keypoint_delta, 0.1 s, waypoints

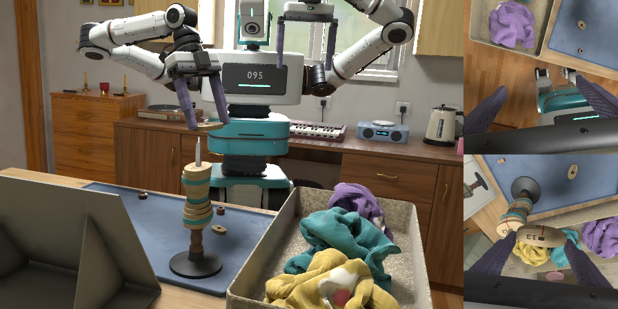R -46 187 1009, 30 90 -32, 73 0 69, 89. L 206 59 1253, 0 100 0, -100 0 -7, 128. Base. Camera 514, 1 25 97, 100 -4 0

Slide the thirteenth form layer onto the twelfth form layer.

R482479419557500515486501545 L500500500 B500500500
